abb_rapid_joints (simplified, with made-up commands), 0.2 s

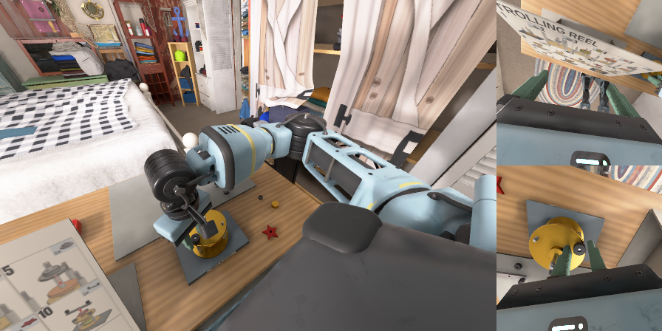R joints 113 31 -86 117 -93 92 -115, 419 -95 106, 1 1 -100, -35 94 0, 30. L joints 4 137 40 105 133 -86 40, 436 283 338, 0 0 -100, 0 -100 0, 110. Torso joints 406. Base. Head -42 39. Camera 177 -57 503, 58 -52 -63, -66 -75 0
T_ROB_R: MoveAbsJ [112.8,31.4,-86.4,116.7,-92.5,92.4,-115.2], v10, fine, tool0;
T_ROB_R: g_MoveTo 30.5;
T_ROB_L: MoveAbsJ [3.7,137.5,40.4,105.0,133.3,-85.7,39.7], v10, fine, tool0;
T_ROB_L: g_MoveTo 110.0;
Set_torso [406.4];
Set_base [0.0,0.0,0.0];
Set_head [-41.6,39.1];

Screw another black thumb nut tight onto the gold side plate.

T_ROB_R: MoveAbsJ [112.9,31.5,-86.4,116.8,-92.4,92.5,-117.9], v10, fine, tool0;
T_ROB_R: g_MoveTo 7.4;
T_ROB_L: MoveAbsJ [3.8,137.5,40.4,104.9,133.4,-85.8,39.7], v10, fine, tool0;
